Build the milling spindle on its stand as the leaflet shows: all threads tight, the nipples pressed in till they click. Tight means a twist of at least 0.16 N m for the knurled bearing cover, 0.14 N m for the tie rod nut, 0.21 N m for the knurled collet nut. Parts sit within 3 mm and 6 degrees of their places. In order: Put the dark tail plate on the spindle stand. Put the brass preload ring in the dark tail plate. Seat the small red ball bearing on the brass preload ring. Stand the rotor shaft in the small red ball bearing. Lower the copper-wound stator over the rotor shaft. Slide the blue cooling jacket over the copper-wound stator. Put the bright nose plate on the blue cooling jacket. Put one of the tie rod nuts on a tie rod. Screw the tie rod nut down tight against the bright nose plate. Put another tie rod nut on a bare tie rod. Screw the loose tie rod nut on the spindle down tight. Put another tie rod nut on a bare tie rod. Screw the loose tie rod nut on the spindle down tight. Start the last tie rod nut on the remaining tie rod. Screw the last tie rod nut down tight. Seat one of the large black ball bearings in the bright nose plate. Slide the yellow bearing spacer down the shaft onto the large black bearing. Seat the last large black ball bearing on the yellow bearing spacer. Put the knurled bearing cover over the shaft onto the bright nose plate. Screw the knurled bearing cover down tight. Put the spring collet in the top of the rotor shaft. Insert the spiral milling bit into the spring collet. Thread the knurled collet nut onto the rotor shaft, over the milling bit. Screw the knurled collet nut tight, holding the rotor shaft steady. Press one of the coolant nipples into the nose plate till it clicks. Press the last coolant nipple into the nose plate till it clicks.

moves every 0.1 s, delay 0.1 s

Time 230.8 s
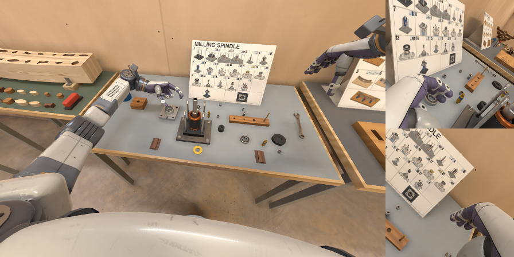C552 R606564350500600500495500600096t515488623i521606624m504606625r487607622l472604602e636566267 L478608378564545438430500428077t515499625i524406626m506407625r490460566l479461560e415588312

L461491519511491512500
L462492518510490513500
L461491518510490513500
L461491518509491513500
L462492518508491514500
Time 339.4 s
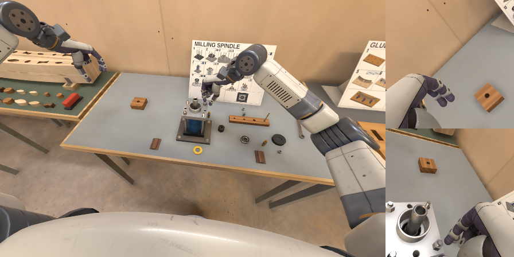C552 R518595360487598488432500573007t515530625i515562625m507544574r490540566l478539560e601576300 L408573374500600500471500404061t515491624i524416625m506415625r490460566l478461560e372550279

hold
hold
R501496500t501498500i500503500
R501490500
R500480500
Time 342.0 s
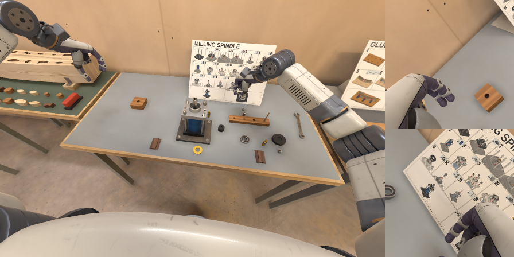C552 R558605382494600498469500595011t515528625i515566625m507544574r490540566l478539560e613576292 L408572374500600500471500404061t515491624i524416625m507415625r490460566l478461560e372550279

R529534516501512496500
R525534513501511497500
R517527509501508498500
R511520505501506498500
R505509503
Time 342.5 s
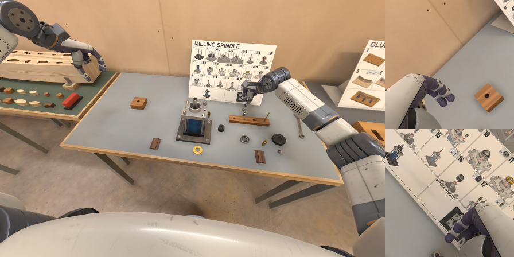C552 R573623389499600499488501599011t515528625i515566625m507544574r490540566l478539560e612581291 L408572374500600500471500404061t515491624i524416625m506415625r490460566l478461560e372550279

R501503501
hold
hold
hold
R500505500e501498500
R500511499
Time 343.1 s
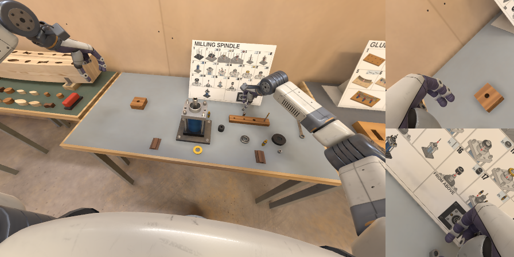C552 R574625390500600500491500600011t515528625i515566625m507544574r490540566l478539560e611582291 L408572374500600500471500404061t515491624i524416625m506415625r490460566l478461560e372550279

R500516499
R500518499500499500500
R500514500
R500508500
hold
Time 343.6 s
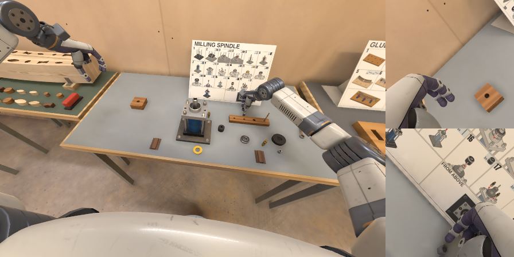C552 R574632390500600500490500600011t515528625i515566625m507544574r490540566l478539560e611584290 L408572374500600500471500404061t515491624i524416625m506415625r490460566l478461560e372550279

hold
hold
Rt500506500i500495500
hold
Rt499506500i500495500
Rt500505500i501495500
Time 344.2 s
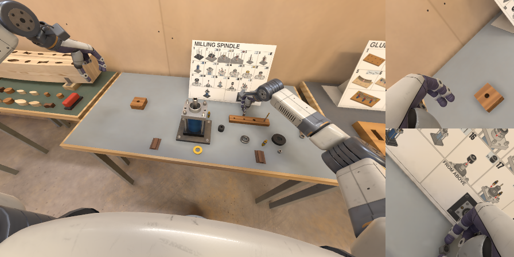C552 R574633390500600500490500599005t515532625i515562626m507544574r490540566l478539560e611584290 L408572374500600500471500404061t515491624i524416625m506415625r490460566l478461560e372550279

Rt500505500i501495500
Rt500503499i500497499
Rt501508497i501492497m500500498r500500498l501501498
Rt501514495i502487495m500500497r500500497
Rt501515495i502486495m500500497r500500497l501501497
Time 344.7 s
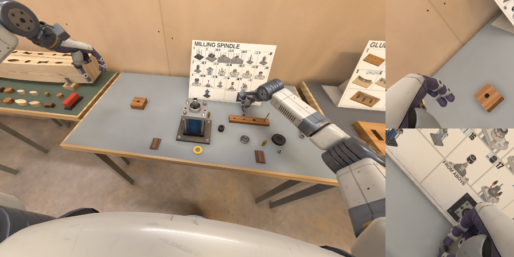C552 R574633390500600500490500599001t515535625i516559626m507544574r490541566l478539559e611584290 L408572374500600500471500404061t515491624i524416625m506415625r490460566l478461560e372550279

Rt501515495i502486495m500500497r500500497
Rt502515495m500500497r500500497l500500498
Rm500500497r500500497l500500498
Rm500500497r500500497l500500498
hold
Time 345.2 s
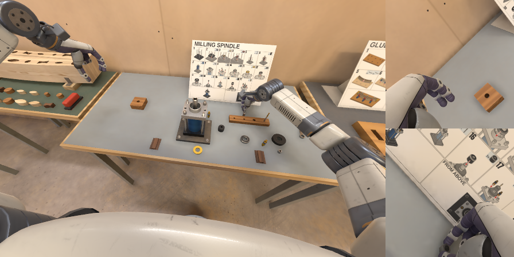C552 R574633390500600500490500599000t515536624i516559625m507544569r490540561l479540555e611584290 L408572374500600500471500404061t515491624i524416625m506415625r490460566l478461560e372550279

Rm500500497r500501497l500501498
hold
R500499500m500500497r500501498l500501498
R500496500
R500490500m500501498r499501499l500501498
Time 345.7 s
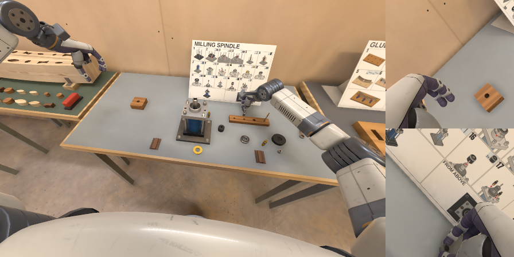C552 R574633390500600500490500599000t515536624i516559625m507544565r490541557l478541552e611584290 L408572374500600500471500404061t515491624i524416625m506415625r490460566l478461560e372550279

R500482500
R500478501
R500480501r500501499
R500487500
R500494499
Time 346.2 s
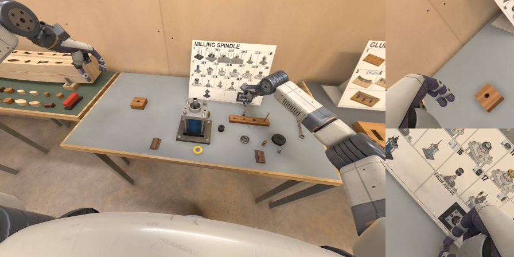C552 R574624390500600500490500599001t515536624i516559625m507545563r490543556l478542551e612581291 L408572374500600500471500404061t515491624i524416625m506415625r490460566l478461560e372550279

R500498500
hold
hold
R496493497500502500500
R491486493500503500500
R483477487500505500500
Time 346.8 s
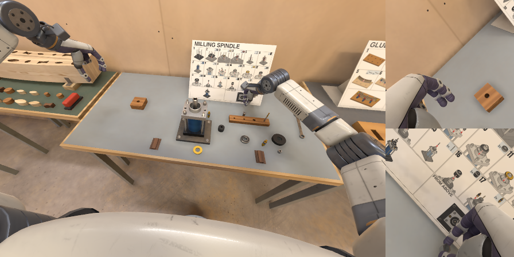C552 R573622389500600500491500600001t515536624i516559625m507545563r490543556l478542550e612581291 L408572374500600500471500404061t515491624i524416625m506415625r490460566l478461560e372550279

R476472481500507500500
R469470476500509500500
R464471473500509500500e497492506
R461473471500509500500
R461474470500509500500
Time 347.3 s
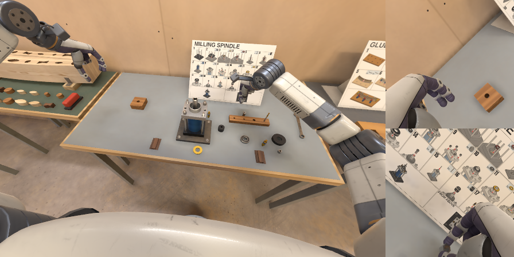C552 R560608379500600501504499600001t515536624i516559625m507545563r490543556l478542550e612578292 L408572374500600500471500404061t515491624i524416625m506415625r490460566l478461560e372550279

R460476470499509500500
R459477470499509499500
R459479469500509499500
R458479468500509500500
R458481469499509500500e470485521
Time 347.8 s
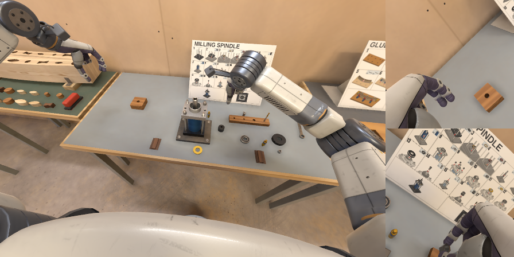C552 R540596363501600502521498598001t515536624i516559625m507545563r490543556l478542550e603575299 L408572374500600500471500404061t515491624i524416625m506415625r490460566l478461560e372550279

R457484468499510499500e469472523
R459489470500509499500e471463521
R463495472500508500500e473464517
R473500479499506500500e480474511
R482503486499504500500e485482507
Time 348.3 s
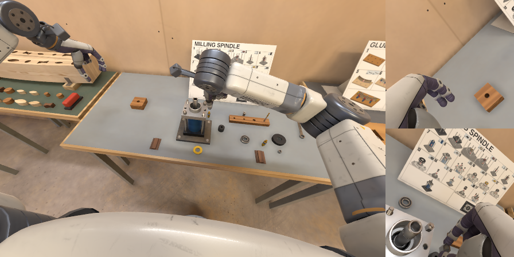C552 R519589347501600503536497593001t515536624i516559625m507545563r490543556l478542550e589562309 L408572374500600500471500404061t515491624i524416625m506415625r490460566l478461560e372550279

R491503494499502500500e493491503
Re498498501
hold
hold
hold
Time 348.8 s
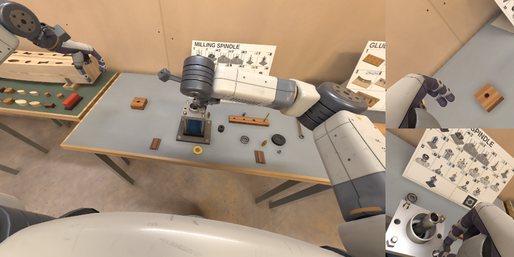C552 R514590343502600502540498592001t515536624i516559625m507545563r490543556l478542550e585558311 L408573374500600500471500404061t515491624i524416625m506415625r490460566l478461560e372550279

hold
R500502499e501496500
R499505499e502495500
R499507499e502494500
R500509500e501494500
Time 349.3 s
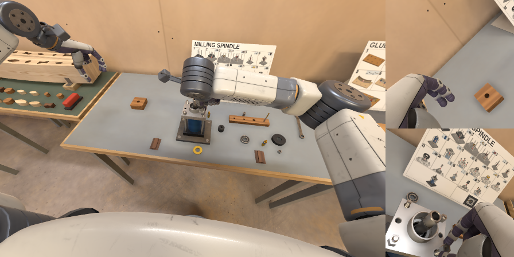C552 R514591343502600501540498592001t515536624i516559625m507545563r490543556l478542550e585557311 L408573374500600500471500404061t515491624i524416625m506415625r490460566l478461560e372550279

R500508500501502500500t503514495e501496500
R500507500500505500500e498495501
R500504500500510500500e491489503
R500502500500515500500e488486504
R499501500500515500500e487485504 Le501498500
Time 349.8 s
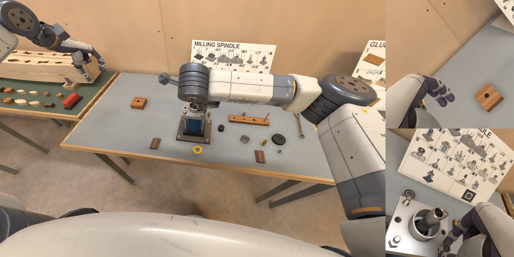C552 R514594343502600502549497587001t516536624i516559625m507545563r490543556l478542550e584552311 L408572374500600500471500404061t515491624i524416625m507415625r490460566l478461560e372550280

R500501501500513500500e487486503
R500501500500508500500 Le501501499
Re498496500
Le500503500
hold
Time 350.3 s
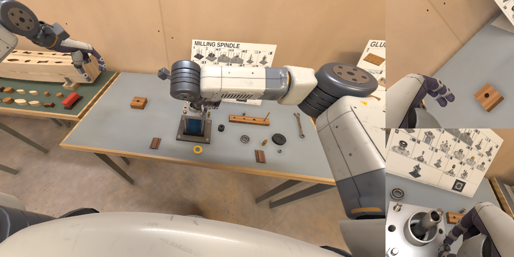C552 R514593343502600502562497578001t515536624i516559625m507545563r490543556l478542550e580547312 L408571374500600500471500404061t515491624i524416625m506415625r490460566l478461560e372550279

hold
Rt502511497i502489497
Rt500503499i500496499
Rt500499500i500501500
Rt500497500i500503500
Rt500496500i499504500
hold
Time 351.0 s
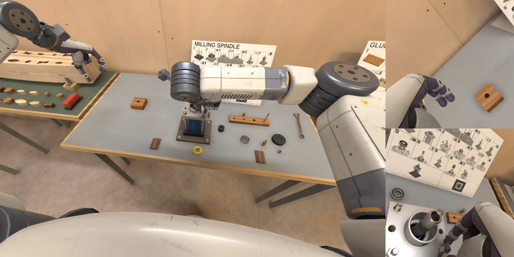C552 R514595343502600502562497578004t515534624i516561626m507545563r490543556l478542550e580547312 L408573374500600500471500404061t515491624i524416625m506415625r490460566l478461560e372550279

Ri500501500m500500502r500499502l500499501
Rt500499500m500501504r500497503l501498505
Rm499500505r500498506l500499504
Rm499497505r500499504l501499506
R499500500m500497505
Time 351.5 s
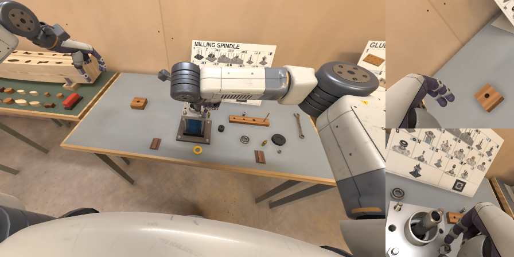C552 R514595343502600502562498578008t515531624i515563626m507545567r490540559l478540554e580547312 L408573374500600500471500404061t515491624i524416625m506415625r490460566l478461560e372550279

R495500495499500501500m500499505r500500502l501499503e495497501
R492500490498500502500m500501504r500500502e497489500
R501500488m500501502r500500502l500500501e503484498
R512501491r500500502l500500501e512482495
R514500505i500491498r500500502e511476494
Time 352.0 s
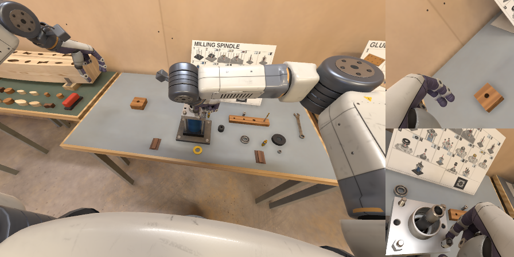C552 R513595340500600500562500578011t515531624i515570627m506543574r490540564l479539558e579543312 L408573374500600500471500404061t515491624i524416625m507415625r490460566l478461560e372550279

R509500520i500493498r500500502e504481496
R496499523i500499499e493489500
R485500513i500501500e483500504
R484500496i500502501e485497503
R491500480t505506499e492486499
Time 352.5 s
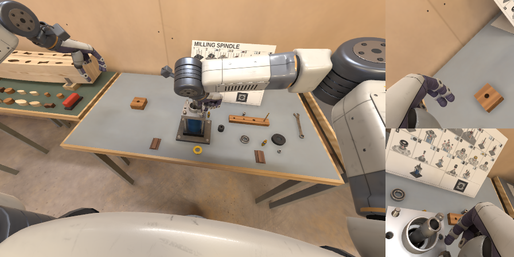C552 R514595346500600500562500578011t512526625i515562625m507543574r490540566l479539559e579536311 L408572374500600500471500404061t515491624i524416625m506415625r490460566l478461560e372550279

R505499477t501502500e503485496
R515500486m500500501e514492495
R516501503t499499500
R508500520i500494498
R495500523i500499499
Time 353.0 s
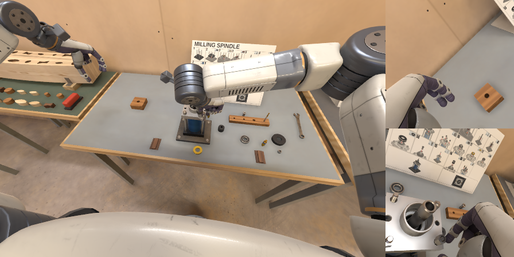C552 R516595340500600500562500578008t515531624i516564626m507543574r490540566l479539559e581532310 L408572374500600500471500404061t515491624i524416625m506415625r490460566l478461560e372550279

R485500514
R485500495t505505500
R492500479t504506499
R504500477t501502500
R515500486e514496496
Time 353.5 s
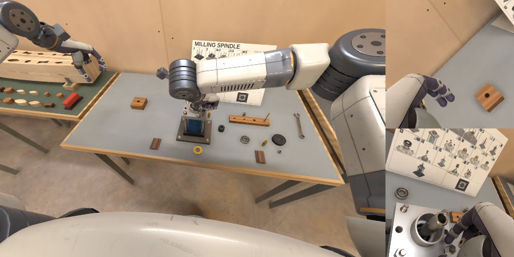C552 R512595342500600500562500578008t515530624i516565625m507544575r490540566l479539559e577533311 L408573374500600500471500404061t515491624i524416625m506415625r490460566l478461560e372550279

R515501503t499499500i499492499e513497496
R508500520i500494499
R496500524i500499500
R486500514
R485500495t505505500
